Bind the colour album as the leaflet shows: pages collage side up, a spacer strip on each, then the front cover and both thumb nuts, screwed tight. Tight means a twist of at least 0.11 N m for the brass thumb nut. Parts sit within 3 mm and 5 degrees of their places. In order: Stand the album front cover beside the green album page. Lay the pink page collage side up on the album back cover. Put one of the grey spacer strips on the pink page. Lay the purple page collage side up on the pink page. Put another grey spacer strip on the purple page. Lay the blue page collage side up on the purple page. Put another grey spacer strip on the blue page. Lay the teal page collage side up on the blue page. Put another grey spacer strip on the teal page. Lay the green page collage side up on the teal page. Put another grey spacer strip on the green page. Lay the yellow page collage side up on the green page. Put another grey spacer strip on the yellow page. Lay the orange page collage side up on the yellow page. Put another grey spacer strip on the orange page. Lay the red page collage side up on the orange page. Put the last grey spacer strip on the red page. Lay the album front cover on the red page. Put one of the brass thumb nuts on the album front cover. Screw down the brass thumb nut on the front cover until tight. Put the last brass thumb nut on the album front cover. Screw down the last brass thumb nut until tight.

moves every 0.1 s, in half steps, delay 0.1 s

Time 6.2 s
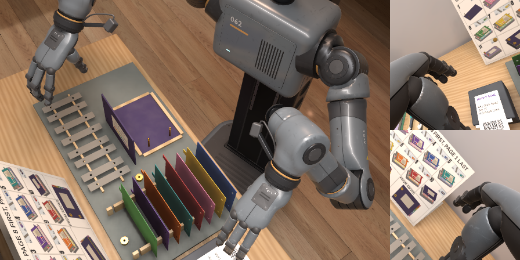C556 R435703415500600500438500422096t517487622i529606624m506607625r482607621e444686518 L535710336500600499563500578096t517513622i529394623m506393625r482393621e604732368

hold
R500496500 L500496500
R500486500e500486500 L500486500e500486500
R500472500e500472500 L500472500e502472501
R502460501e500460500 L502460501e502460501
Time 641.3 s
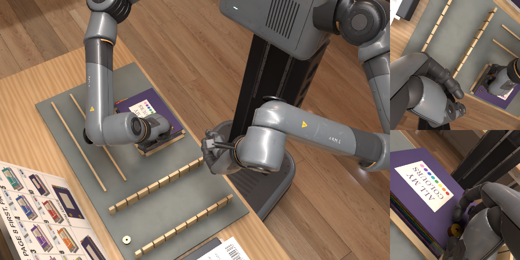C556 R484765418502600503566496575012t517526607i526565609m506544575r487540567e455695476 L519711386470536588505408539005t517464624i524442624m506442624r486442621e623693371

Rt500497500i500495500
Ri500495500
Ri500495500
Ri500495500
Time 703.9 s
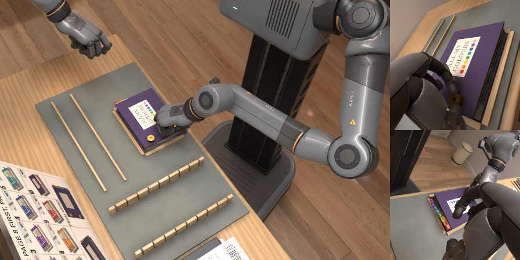C556 R439732467501600500594499465018t517522608i526570609m506544575r487540566e454655543 L497765427497600500599503484006t517471607i525442609m506455564r486457557e595702372

L499500502500536500500t500500499i500505497
L500500500500534500500t500498499e470448476
L502500501500534500500t500497499i499506497
L502500501501534498500t500498499i499505498
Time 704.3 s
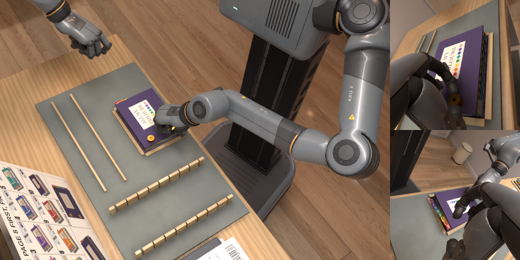C556 R439732468501600500594499465018t517522608i526570609m506544575r487540566e454655543 L496765427497600500591503459007t517472607i525442609m506455564r486457557e590692367

L499500502501534498500t500498499i499506497
L499500502500534500500t501497499
L499500502500536500500t501498499
L501500503501536498500t501499499i500505498
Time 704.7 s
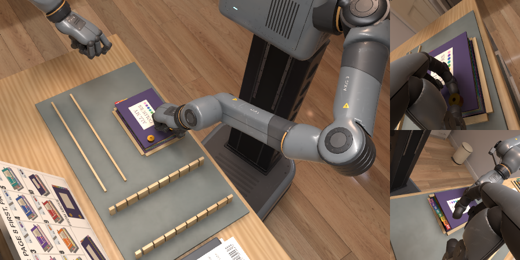C556 R439732467501600500594499465018t517522608i526570609m506544575r487540566e454655543 L496765427497600501575503434006t517471607i525442609m506455564r486457557e579676364

L501500503501534498500t500500499
L500500500500534500500t500501499i500504498e434424520
L501500498498534499500i500503499m500500501r500500501e456458517
L501500498498534499500e484504507
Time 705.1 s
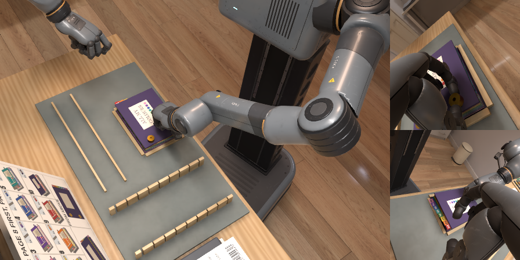C556 R439732468501600500594499465018t517522608i526570609m506544575r487540566e454655543 L496765428498600502556503417007t518473607i525442609m506455564r486457557e565661367

L502500501500536500500t500499500i500504498e504534500
L503500499501536498500t500498500
L503500499501534498500t500497499i500505497m500500499
L502500501500534500500t500497499i500506497r500500499
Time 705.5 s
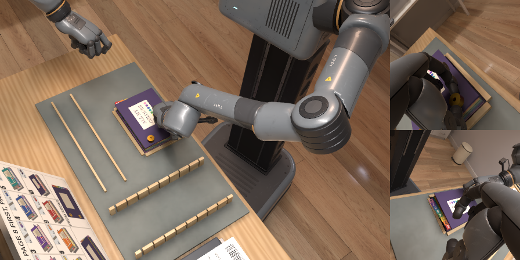C556 R439732468501600500594499465018t517522608i526570609m506544575r487540566e454655543 L496765428498600502532503405007t518472607i525442609m506455565r486457558e566668367

L502500501500536500500t500497499i499507497
L502500501501536498500t500500499i500505497
L502500501501536498500i500505497
L502500501500534500500t500502500i500503498m500500501r500500501e478508515
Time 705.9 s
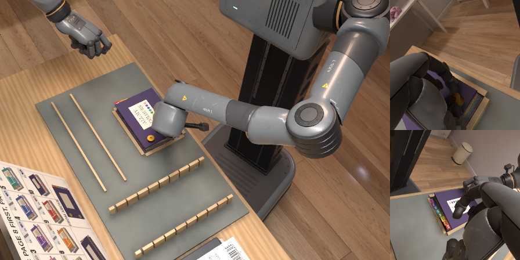C556 R439732468501600500594499465018t517522608i526570609m506544575r487540566e454655543 L496765428499600503506503400006t517472607i525442609m506455564r486457557e563674370

L502500501498534499500
L500500500498534499500m500500502r500501502
L501500498500534500500i500503499
L503500499500534500500t500498500i500504499
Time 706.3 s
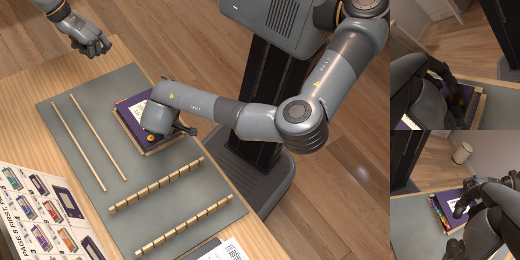C556 R439732468501600500594499465018t517522608i526570609m506544575r487540566e454655543 L497765429500600503481503402008t517474607i525442609m506456565r487458558e558676373

L503500499500534500500t500497499
L501500498500536500500t500498499
L503500499500536500500e472500521
L502500501500534500500
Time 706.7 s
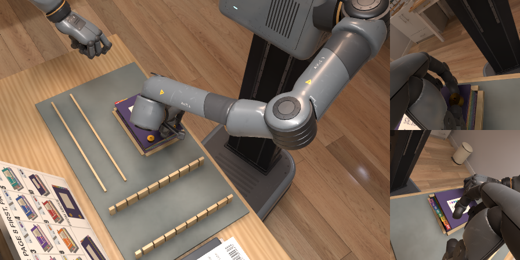C556 R439732468501600500594499465018t517522608i526570609m506544575r487540566e454655543 L497765429501600503455503411007t517472607i525442609m506455566r487458559e553677378

L500500500500534500500t501500500m500500501
L501500498500534500500
L501500498498534499500
L501500498497534501500t500498499i500505497m500500499
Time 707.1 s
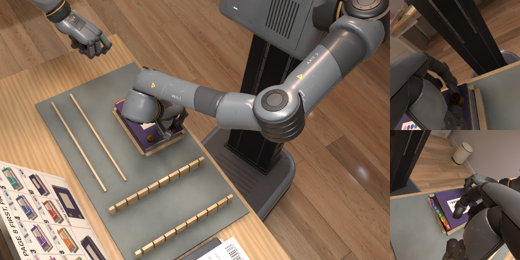C556 R439732468501600500594499465018t517522608i526570609m506544575r487540566e454655543 L497765429501600503436503423007t517473607i525442609m506455567r487458559e550677381

L501500498500536500500t500497499i499506497m500500498r500499499e479494520
L501500498500536500500
L501500498500534500500t501497498i500507496m500500498r500499498
L501502498500534500500t501496498
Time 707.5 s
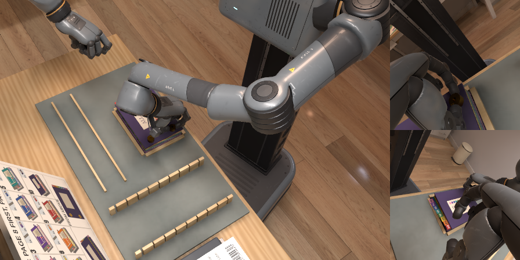C556 R439732468501600500594499465018t517522608i526570609m506544575r487540566e454655543 L498765429502600502417503445006t517471608i525442609m506455565r487458558e545677386

L503502499500532500500
L503500499500526500500t501497498
L501500498498520499500t501498499i500507497
Lt501500499i500505498
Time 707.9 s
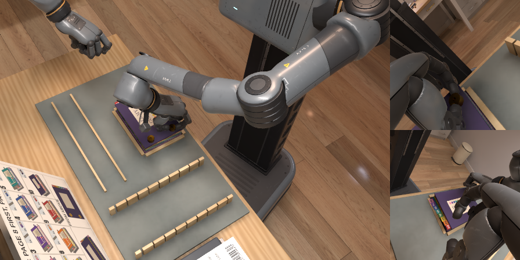C556 R439732468501600500594499465018t517522608i526570609m506544575r487540566e454655543 L498765429502600502407503464005t517471607i525442609m506455564r486457557e542677389

L501500498500504500500i500504498m500500501r500500501
Li499506497
Lt500498499
Li500505498
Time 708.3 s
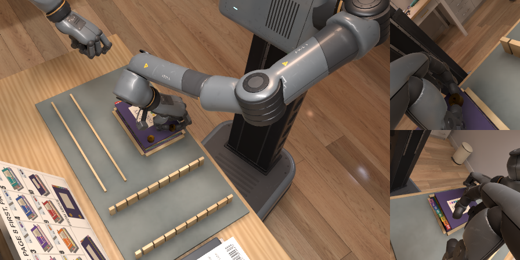C556 R439732468501600500594499465018t517522608i526570609m506544575r487540566e454655543 L498765429503600501405503468006t517472607i525442609m506455565r486457557e542677390

Lt500499500i500501500
Lt500501500i500499500
Lt500502500i500499500
Lt501503500i500498500
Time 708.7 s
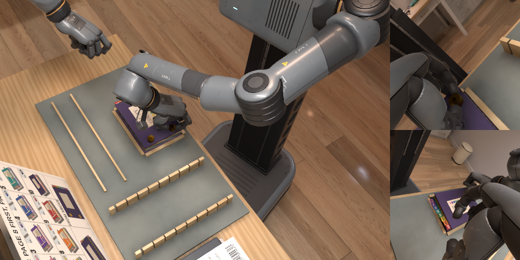C556 R439732468501600500594499465018t517522608i526570609m506544575r487540566e454655543 L498765429503600501406503467007t517472608i525441610m506455565r486457557e542677390

Lt501503500i500498500
Lt501506500i501493499m500500501r500501501
Lt500506500i501490499m500501505r500501504
Lt500502500m500501507r500502506
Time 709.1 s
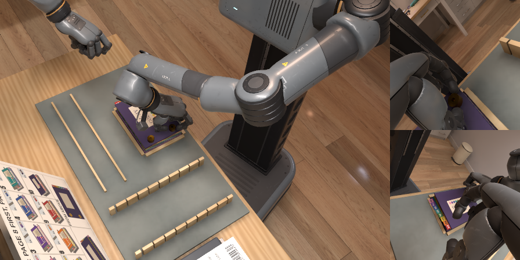C556 R439732467501600500594499465018t517522608i526570609m506544575r487540566e454655543 L498765429503600501406503467017t517479607i526434609m506456566r487458559e542677390

Lt500499500m500500507r500501506
Lt500498500i500499500m500500505r500501505
L499500502500498500500
L499498502500496500500
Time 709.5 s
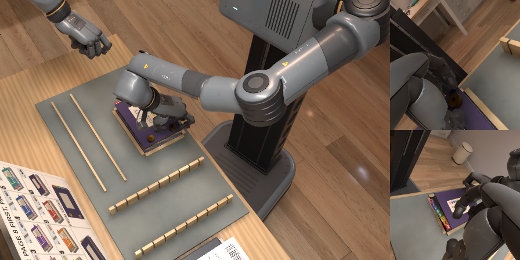C556 R439732467501600500594499465018t517522608i526570609m506544575r487540566e454655543 L498765429503600501406503467018t517478608i526430609m506457574r487460566e542677390

L499498502500486500500m500500501e503494495
L500500500500476500500
L500502500500470500500
L498500499500466500500
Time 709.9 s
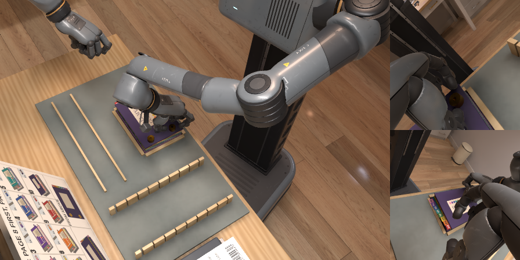C556 R439732468501600500594499465018t517522608i526570609m506544575r487540566e454655543 L498765429502600501412503453018t517478608i526430609m506457575r487460566e544677388

L501500498500464500500
L500500500502464501500
L498500499502464501500e519496479
L498500499500466500500
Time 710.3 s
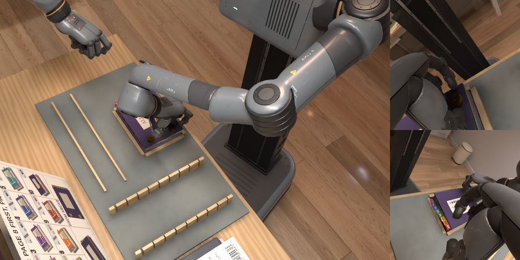C556 R439732468501600500594499465018t517522608i526570609m506544575r487540566e454655543 L498765429502600502426503433018t517478608i526430609m506457575r487460566e547678384

L498498499500466500500
L500498500500466500500
L501500498500464500500
L500500500500464500500
